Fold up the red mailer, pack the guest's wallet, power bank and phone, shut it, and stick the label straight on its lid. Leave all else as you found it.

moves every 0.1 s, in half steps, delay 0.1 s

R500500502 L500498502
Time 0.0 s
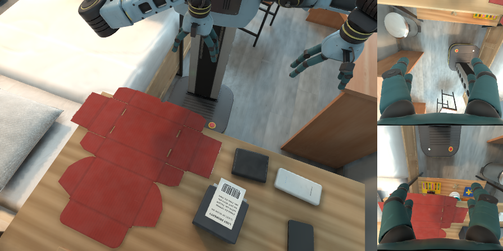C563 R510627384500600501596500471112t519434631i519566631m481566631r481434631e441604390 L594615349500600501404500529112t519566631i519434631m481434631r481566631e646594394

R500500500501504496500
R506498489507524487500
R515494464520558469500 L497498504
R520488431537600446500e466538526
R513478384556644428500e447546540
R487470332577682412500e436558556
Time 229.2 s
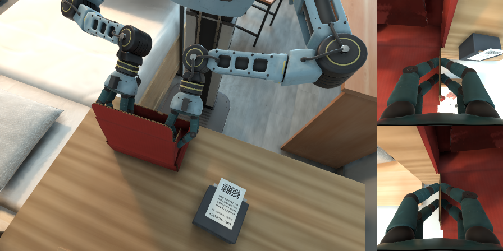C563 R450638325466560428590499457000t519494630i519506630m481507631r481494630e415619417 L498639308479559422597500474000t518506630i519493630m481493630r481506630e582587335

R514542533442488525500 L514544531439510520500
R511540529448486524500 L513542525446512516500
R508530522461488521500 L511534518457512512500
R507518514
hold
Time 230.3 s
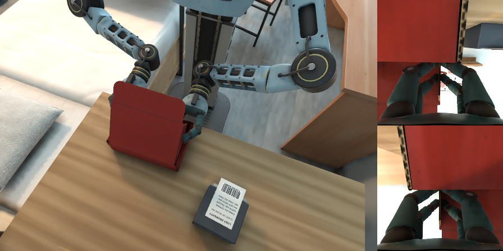C563 R452646332465518408593499464000t519494630i519506630m481506631r481493631e415623430 L501647314467517407594501467000t518506630i519493630m481493630r481506630e579598338

Rt500497500i500503500m500503500r500497500 Lt500480488i500532477m500532477r500469478
Rt500495500i500505500m500505500r500496500
Rt500483499i500517499m500518499r500484499
Rt500482499i500515500m500516500r500483499
Rt500483499m500512500
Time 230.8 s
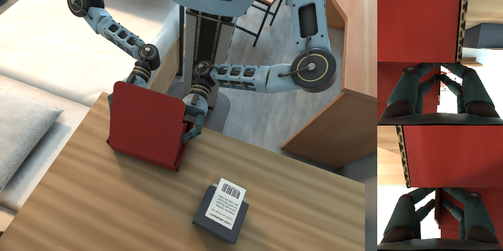C563 R453646332465518408593499464019t519481631i519516631m481516631r481483631e415623430 L501647314467517407594500466000t518506630i519494630m481493630r481506630e579598338

Rt500495500r500495500
Rt500502501r500501500
R500500502t500505501
hold
R501500504
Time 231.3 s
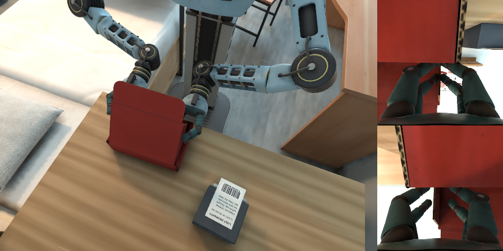C563 R453646332465518408593499464033t519475631i519524631m481524631r481475631e415623430 L501647314467517407594500466000t518506630i519494630m481493630r481506630e579598338

R504496519500498500500
R509492538
R510488561502492502500
R506482573507482506500
R483476562520464512500
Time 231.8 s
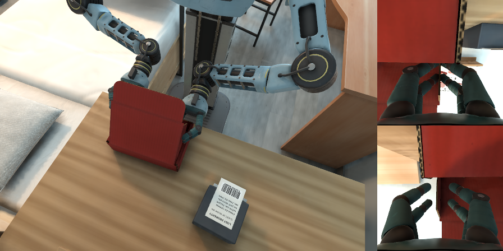C563 R454645338467519407594500467032t519476631i519524631m481524631r481476631e413622433 L501647314467517407594500466000t518506630i519494630m481493630r481506630e579598338

R457472542531446520500
R434470521540432526500
R427472508543426529500
R430470502542430527500
R439470500538438522500
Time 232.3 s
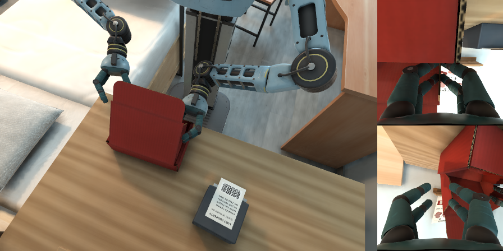C563 R445641344500539408598519508032t519476631i519524631m481528632r481476631e397599446 L501647314467517407594500466000t518506630i519494630m481493630r481506630e579598338

R443466499532446521500m500494499
R455456489528450522500m500498500 L502500498
R466446479525452526500m500499500
R479438471527454530500
R500420459529452540500
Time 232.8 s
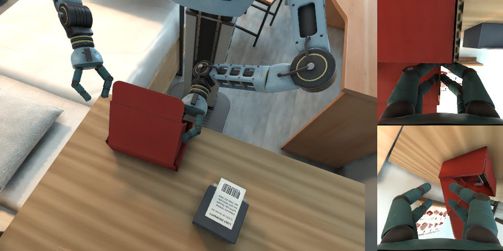C563 R434635343521561424584528546032t519476631i519524631m481524631r481476631e393581452 L501647314467517407594500466000t518506630i519494630m481493630r481506630e579598338

R521400447532448551500e496490391 Lr500469479
R537386440533448560500e502482360
R547384438534450564500e515468338
R564400444530462561500
R583424452526474554500
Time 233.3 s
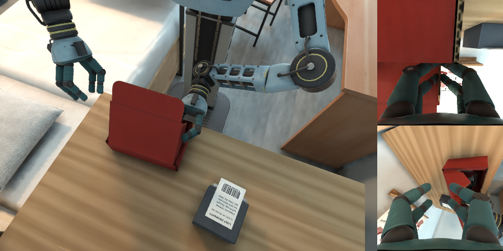C563 R438616332517583447550540577032t519476631i519524631m481524631r481476631e392578432 L501647314467517407594500466000t518506630i519494630m481493630r481506630e579598338

R604452458519488549500
R620472463514498544500
R620484469510502539500
R607490477508504532500
R572492488504504521500
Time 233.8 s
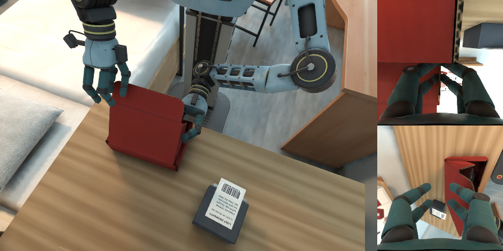C563 R459608324493591459531541586032t519476631i519524631m481524631r481476631e405570400 L501647314467517407594500466000t518506630i519494630m481493630r481506630e579598338

R540496496502502513500
Lm500533476r500470480
R504500501
hold
hold
R503506513t500494500i500506501m500507500r500493501
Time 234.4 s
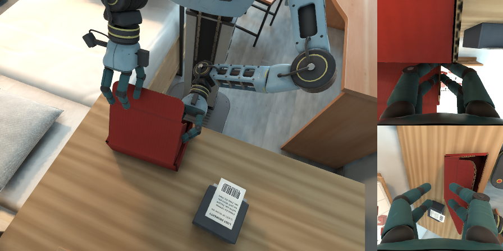C563 R465607323486591460529542586032t519476631i519524631m481524631r481476631e413568391 L501647314467517407594500466000t518506630i519494630m481493630r481506630e579598338

R507514524
R511524537i500506500r500494500
R514532542i500503500
R514542542500500498500t500499500
R513550537e490514510
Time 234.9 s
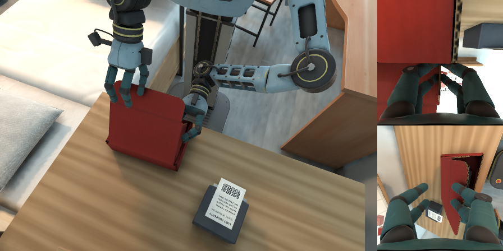C563 R467610327486590460529543586043t519470631i519529631m481529631r481470631e412569393 L501647314467517407594500466000t518506630i519494630m481493630r481506630e579598338

R510558531i500502500e493520507
R506564522i500504500m500504500
R504562511i500505500
R502554502i500507501m500506501
R502538500m500507501
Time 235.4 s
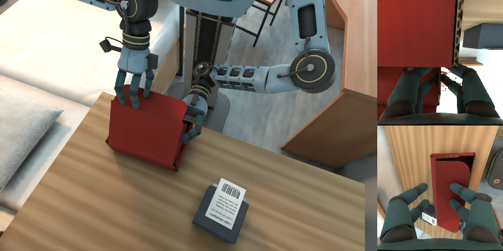C563 R469621332486591460529542586040t519470631i519526630m481526630r481469631e410573394 L501647314466516407594500466000t518506630i519494630m481493630r481505630e579598338

R502522502i500508502m500508501
Ri500507501m500507501
Ri500506501
Ri500506501m500499500
Rm500497500
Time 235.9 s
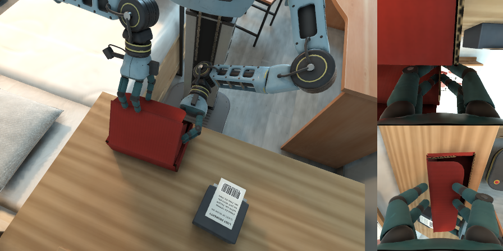C563 R469625333486591460529542586044t519470631i519530631m481534631r481469631e411575394 L501647313467517407594500466000t518506630i519494630m481493630r481506630e579598338

Rm500496500 Lt500490495i500518490m500518490r500484492
Lt501500500i500499500m500500499r500499500
Ri500504501 Lt500502500i500498500m500498500r500502500
Ri500503501m500498500 Lt500504500i500496500m500496500r500504500
Ri500502501m500498500 Lt500510500i500489500m500490500r500512500
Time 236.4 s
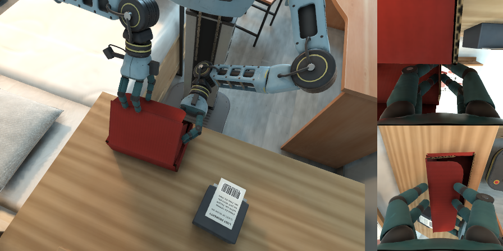C563 R469626333486591460529542586047t519470631i519533631m481532631r481469631e411575394 L501647313467517407594500466000t519508630i519492631m481491631r481507631e579598338

Ri500501500 Lt500514500i500487500m500487500r500515500
Ri500499500 Lt500510500i500490500m500490500r500511500
Lt500504500m500495500
Ri500498500 Lt500500501
Ri500497500m500500499
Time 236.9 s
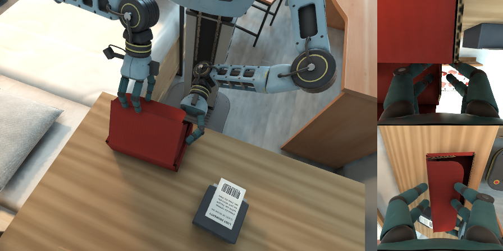C563 R469626333486591460529542586048t519470631i519534632m481530631r481469631e411575394 L501647313467517407594500466026t519521630i519480631m481479631r481521631e579598338

L502498511
Ri500496500 L507496528500498500500
Ri500495499m500501500 L510492549
L515488568500498500500e509534518
Ri500494499 L519486569e520540522
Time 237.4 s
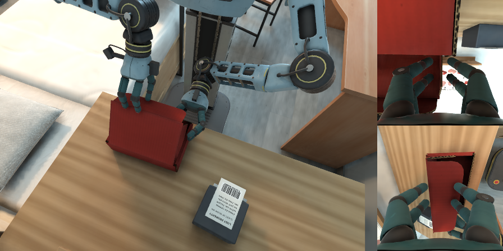C563 R469626333486591460529542586047t519470631i519533631m481530631r481469631e411575394 L502646318467517407594500467025t519521631i519479631m481479631r481521631e579599338

L519486555501502496500e529532520
Ri500495500 L520486531502512490500
L524486505504524482500
L533484480508540473500
Ri500496500 L546480462511554464500e644394515
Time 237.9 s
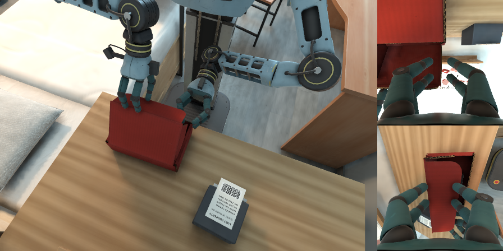C563 R469626333486591460529542586045t519470631i519531631m481531631r481469631e411575394 L506643326461521410591495460026t519521631i519479631m481479631r481521631e585602340

L559474453517566455500e679382553
L563470452519572449500e679386583
L561468453520574451500e654398597
L558468457519572455500m500505499e612420590
Re500500498 L546468462523560468500m500508499e570438565
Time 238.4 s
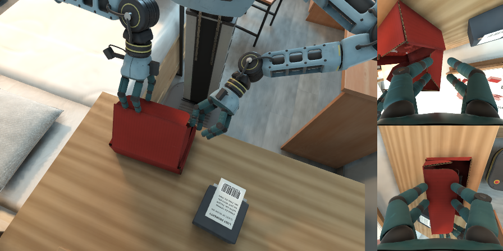C563 R469626333486591460529542586041t519469631i519527631m481531631r481469631e411575394 L517641317439549438559476423026t519521631i519479631m481474632r481521631e616581349

Ri500501500 L526474471534540484500m500504500e528456532
Re500498498 L507484475546518497500m500501500e500468500
Ri500503500 L496498479558498504500e482480480
Ri500503501 L491510484568486508500e475490472
Ri500504501 L488520487578478510500
